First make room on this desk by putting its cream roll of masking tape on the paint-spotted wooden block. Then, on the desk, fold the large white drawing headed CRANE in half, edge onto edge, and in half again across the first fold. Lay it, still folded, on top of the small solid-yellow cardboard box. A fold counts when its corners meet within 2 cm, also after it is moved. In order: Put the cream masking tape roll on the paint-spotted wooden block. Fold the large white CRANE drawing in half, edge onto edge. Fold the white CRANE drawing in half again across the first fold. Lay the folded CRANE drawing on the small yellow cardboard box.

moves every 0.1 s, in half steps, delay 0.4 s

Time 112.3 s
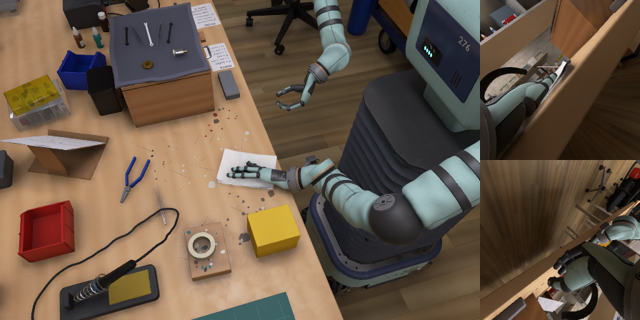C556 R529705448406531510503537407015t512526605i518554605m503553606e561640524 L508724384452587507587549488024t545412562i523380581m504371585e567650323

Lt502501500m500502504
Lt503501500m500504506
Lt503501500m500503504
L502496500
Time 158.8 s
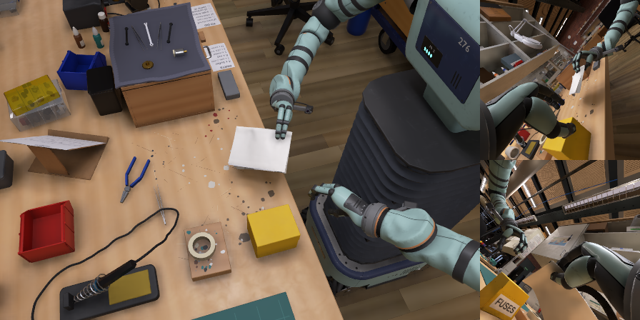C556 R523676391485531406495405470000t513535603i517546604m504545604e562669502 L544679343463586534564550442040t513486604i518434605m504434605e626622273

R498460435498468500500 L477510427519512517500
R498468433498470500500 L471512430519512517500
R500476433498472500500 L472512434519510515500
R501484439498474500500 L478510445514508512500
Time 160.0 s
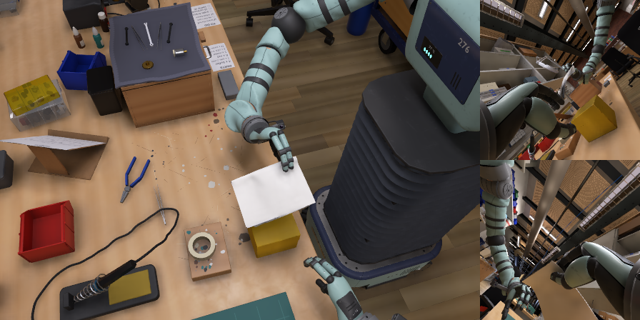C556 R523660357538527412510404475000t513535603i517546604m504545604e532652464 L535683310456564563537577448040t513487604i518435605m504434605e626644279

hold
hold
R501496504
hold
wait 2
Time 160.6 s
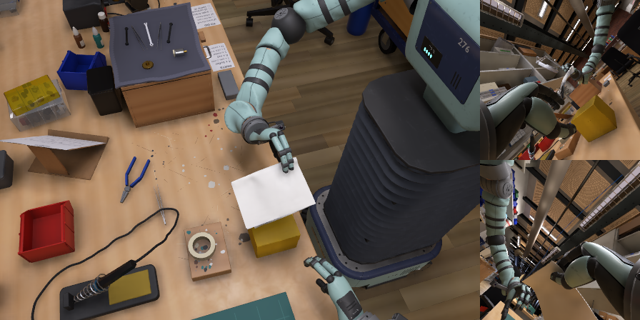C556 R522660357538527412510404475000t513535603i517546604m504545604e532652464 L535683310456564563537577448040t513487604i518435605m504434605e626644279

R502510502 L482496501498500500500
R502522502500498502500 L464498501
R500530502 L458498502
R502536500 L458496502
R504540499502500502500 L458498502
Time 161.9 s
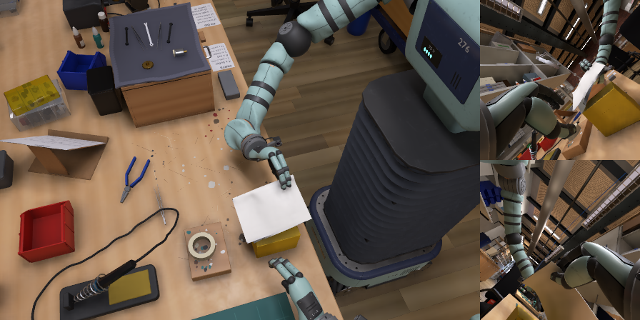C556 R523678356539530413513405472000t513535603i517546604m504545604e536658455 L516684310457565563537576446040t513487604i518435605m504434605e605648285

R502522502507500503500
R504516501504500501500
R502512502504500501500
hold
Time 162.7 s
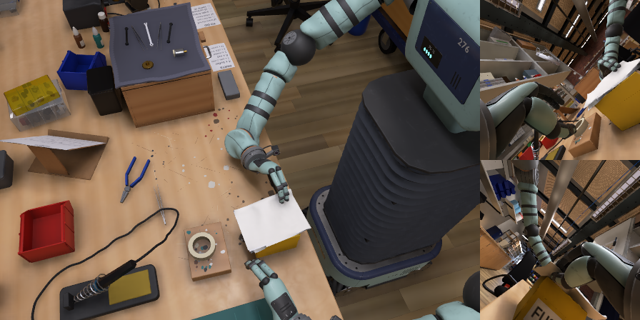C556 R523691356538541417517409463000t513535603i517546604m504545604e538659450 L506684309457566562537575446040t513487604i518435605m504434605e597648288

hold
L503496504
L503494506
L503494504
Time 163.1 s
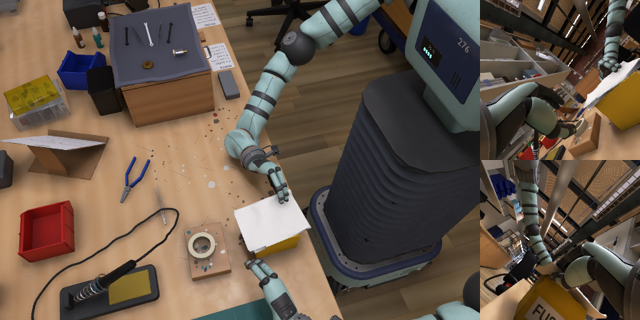C556 R523691356538541417517409463000t513535603i517546604m504545604e538659450 L506684309457566562538575446040t513487604i518435605m504434605e597648288

hold
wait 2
Rt501507497i500496498m499499499
Rt500495500i501505500m499508500
Rt500483501i501516501m499516501
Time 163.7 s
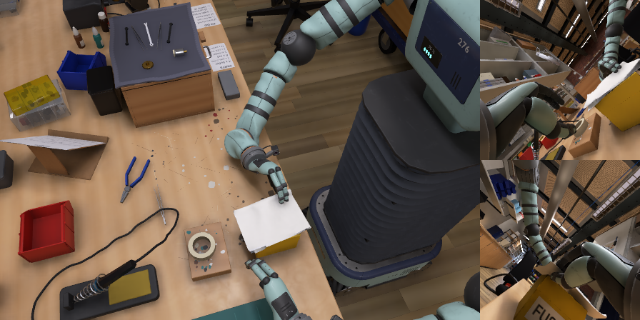C556 R523691356538541417517409463000t513535603i517546604m504545604e538659450 L507684309457566562538575446040t513487604i518435605m504434605e597648288

Rt500478502i501519501m500516501
Rm500514501
hold
Rt500496500
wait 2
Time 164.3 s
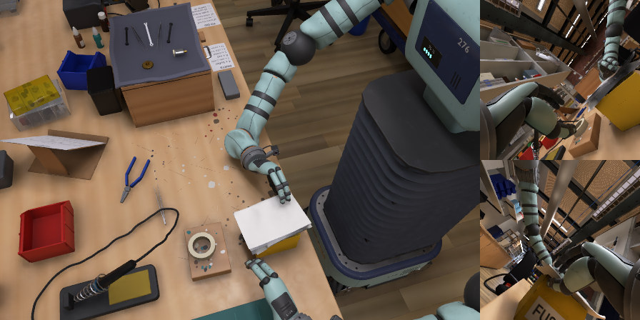C556 R523691356538541417517409463033t513517605i518563605m503561605e538659450 L507684309457566562538575446040t513487604i518435605m504434605e597648288

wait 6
R501496504
R499496508
R500496510
R498496513
R496496513
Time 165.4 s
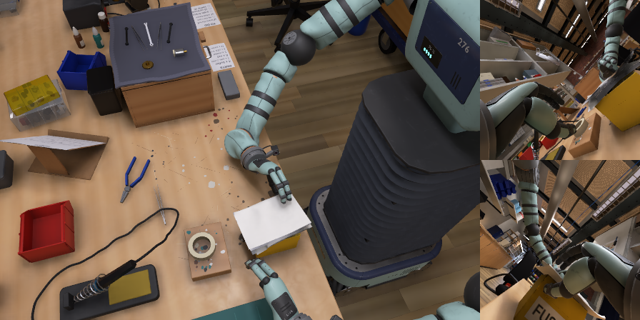C556 R523691356538541417517409463040t513513605i518566605m503565606e538659450 L507684309457566562538575446040t513487604i518435605m504434605e597648288

R498496511
hold
R503496504
hold
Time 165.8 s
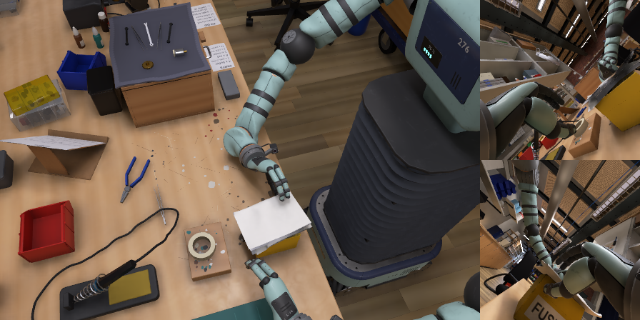C556 R522691358537541417517409463040t513513605i518566605m503565606e537659452 L507684309457566562537575446040t513487604i518435605m504434605e597648288

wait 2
L509502515505504505500
L515508526512506508500
L516510530516506509500
L515510528516506509500
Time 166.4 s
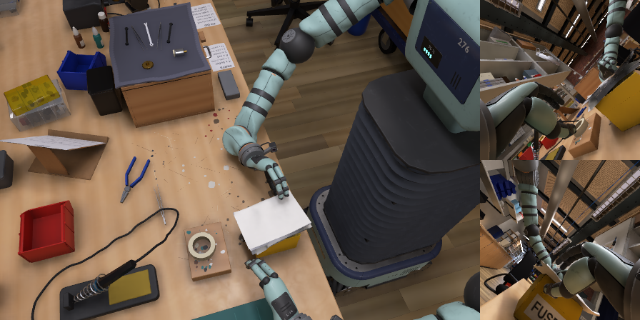C556 R521691359538541417517409463040t513513605i518566605m503565606e537659452 L507684309457566562538575446040t513487604i518435605m504434605e597648288

L516510530516508509500
L516510530514508510500
L515510528514506508500
L512508524512506508500
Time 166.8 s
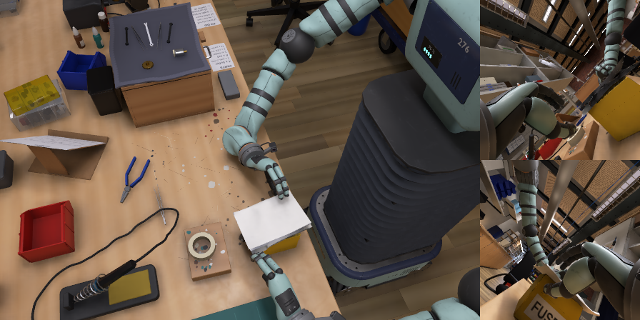C556 R521691359538541417517409463040t513513605i518566605m503565606e537659452 L509686315456556570530583453040t513487604i518435605m504434605e597653291

L509502517507504505500
hold
hold
hold
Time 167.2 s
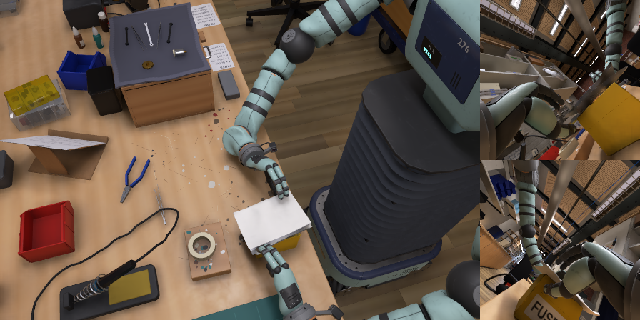C556 R521691359538541417517409463040t513513605i518566605m503565606e537659452 L512689321456545578522589461040t513487604i518435605m504434605e595657296

Lt504493501i500501500m500502500
Lt503494501
Lt502494501
Lt501493500
Lt501492500
Lt501492500
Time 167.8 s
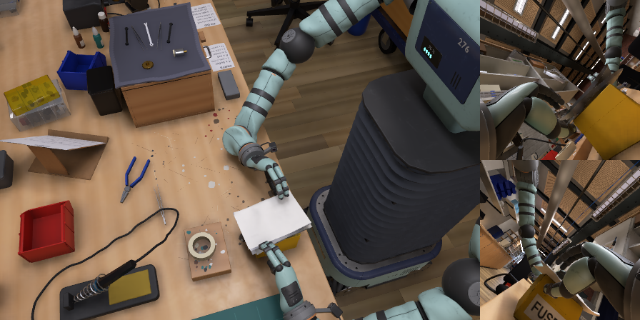C556 R521691359538541417517409463040t513513605i518566605m503565606e537659452 L512689321456544578521590461037t514485605i518435605m504435605e595658296

Lt501492499
hold
hold
L497494505
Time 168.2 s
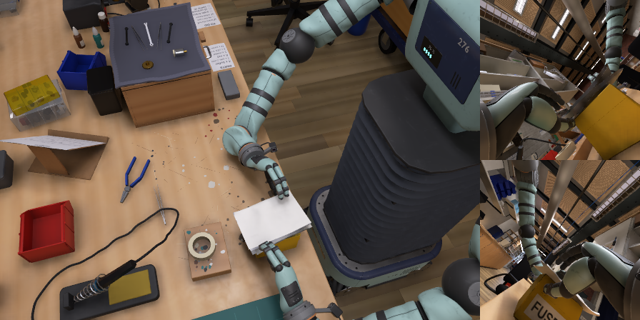C556 R521691359538541417517409463040t513513605i518566605m503565606e537659452 L512689321456544578521590461028t516476605i518435605m504436605e595658296

L493492507t500499500
L492492510
L492492510
hold
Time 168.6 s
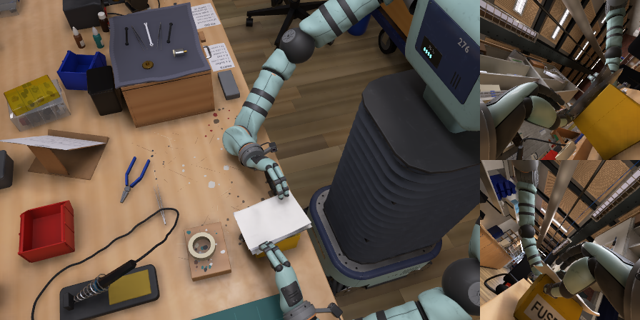C556 R521691359538541417517409463040t513513605i518566605m503565606e537659452 L512689321456544578521590461022t517470604i518435605m504436605e595658296

hold
L502496502
hold
hold
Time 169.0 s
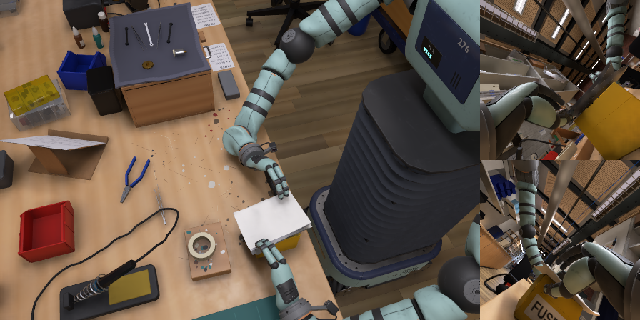C556 R521691359538541417517409463040t513513605i518566605m503565606e537659452 L510688323456544578521590461021t517469604i518435605m504436605e593657297

L499496508
L498496513502502500500
L497496515
L497496515
L496496513
L496496513
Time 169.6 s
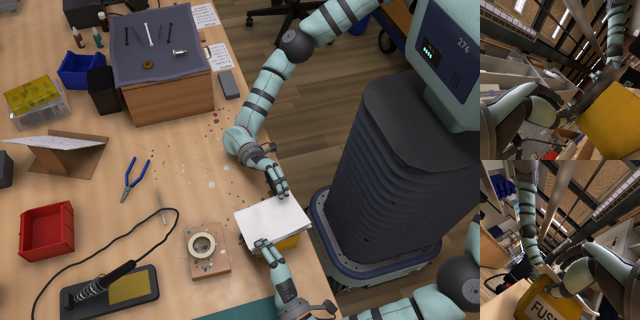C556 R521691359538541417517409463040t513513605i518566605m503565606e537659452 L510688323457544579521590462021t517469604i518435605m504436605e592658298

L499496514
L499496514
L499494514
L499492514
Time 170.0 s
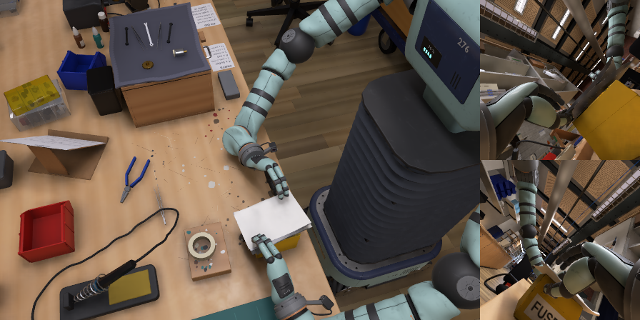C556 R521691359538541417517409463040t513513605i518566605m503565606e537659452 L508688326457543579521590462021t517469604i518435605m504436605e591658299

L500490512
L501488508
L501490506
hold
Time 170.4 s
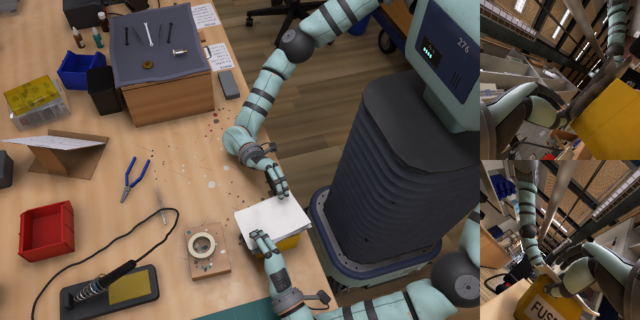C556 R521691359538541417517409463040t513513605i518566605m503565606e537659452 L507688328457543579521590462021t517469604i518435605m504436605e592658299

L502496502
hold
hold
Li500504500m500503500
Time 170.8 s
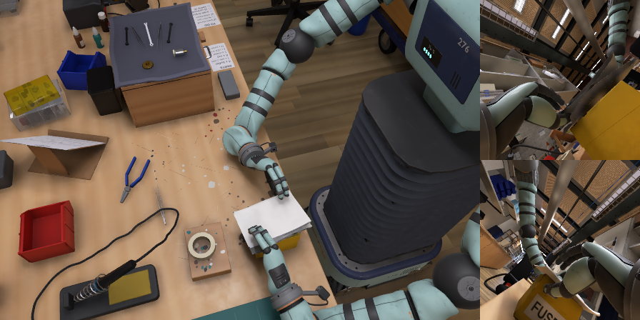C556 R521691359538541417517409463040t513513605i518566605m503565606e537659452 L507687330457543579521590462021t517469604i518435605m504436605e592658299

Li501503501m499503501
Li501503501m499507498
Li501503501m500507498
Lm500507498
Li500503500m500507497
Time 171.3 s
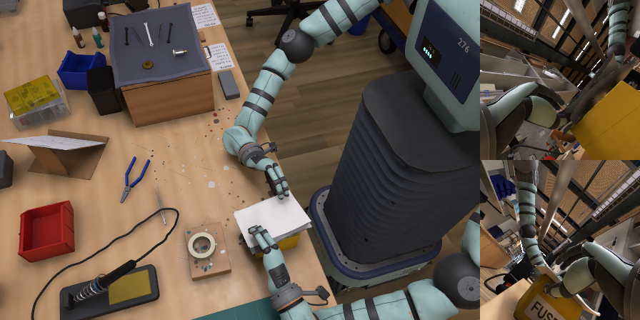C556 R521691359538541417517409463040t513513605i518566605m503565606e537659452 L507687329457543579521590462020t517469604i518437605m504437605e592658299

Li500503500m500507497
Li500503500m500507497
Li500503500m501506497
Li500503500m501506496
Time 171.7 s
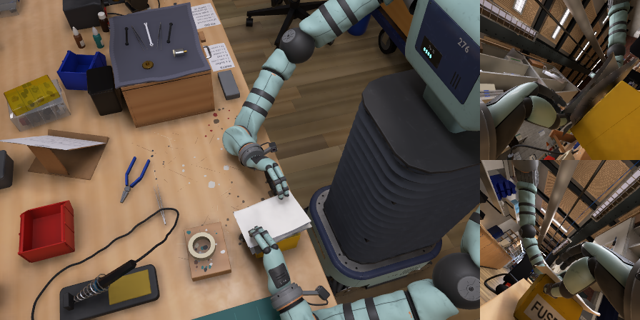C556 R521691359538541417517409463040t513513605i518566605m503565606e537659452 L507687329457543579521590462014t517470604i519440607m503445603e592658299

Li499503500m501506496
Li499504500m500506496
Li499504499m500506496
Li500505499m500505496
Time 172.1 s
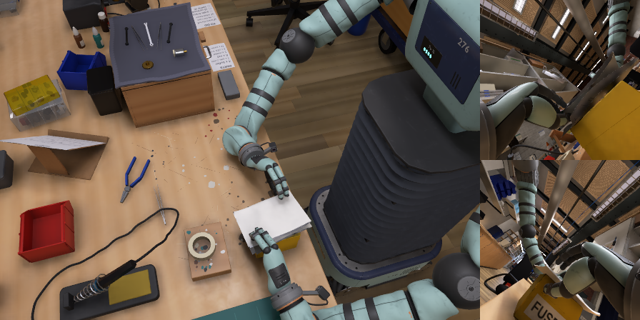C556 R521691359538541417517409463040t513513605i518566605m503565606e537659452 L507687329457543579521590462008t517469604i519444607m504453600e592658299

Li500505499m500505497
Lm500504498
Li500503500m500504498
Lm500504498
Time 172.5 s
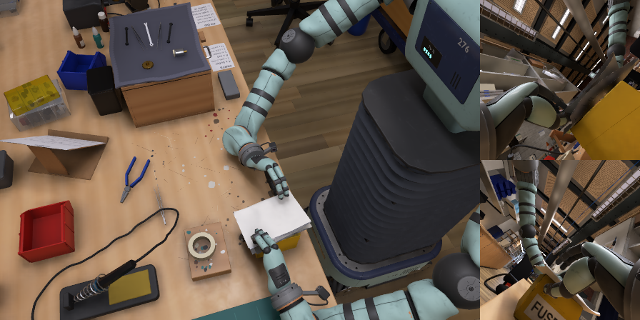C556 R521691359538541417517409463040t513513605i518566605m503565606e537659452 L507687329457543579521590462002t517469604i518448606m504460595e592658299

hold
hold
hold
hold
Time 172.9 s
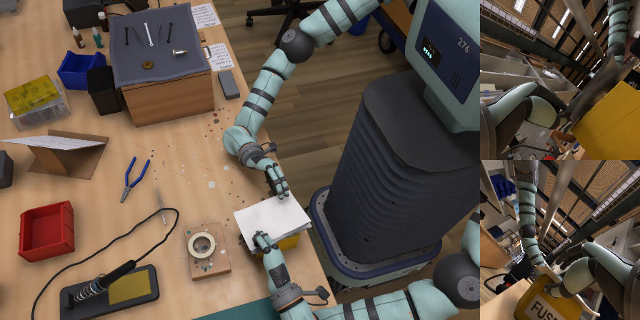C556 R521691359538541417517409463040t513513605i518566605m503565606e537659452 L507687329457543579521590462000t517469604i518452606m504465592e592658299

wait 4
L503494504503500495500
L503494504506500489500
L500494502507500484500
L500492502511500480500
L500492502512500477500
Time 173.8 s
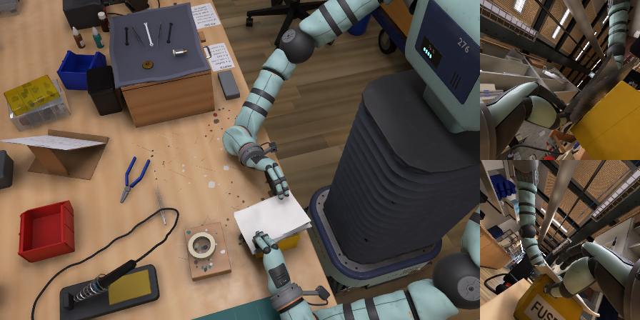C556 R521691359538541417517409463040t513513605i518566605m503565606e537659452 L507687329457543579522590462000t517469604i518453606m504467591e592658299

L501492504514500475500
L501492504515500473500
L500492502514498475500
L500494502512498477500
